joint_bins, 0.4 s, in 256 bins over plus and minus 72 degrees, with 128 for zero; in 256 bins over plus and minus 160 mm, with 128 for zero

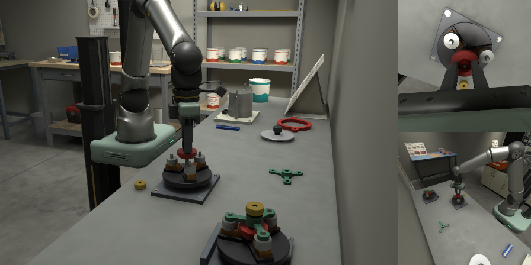R joints 43 21 -3 99 1 60 -76, 396 -358 968, 0 0 -100, 50 -87 0, 23. Torso joints 449. Base. Camera 697 -1136 1271, -31 90 -30, 94 33 0

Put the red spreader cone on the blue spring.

128 132 128 132 128 120 128 30 128 128 128 128
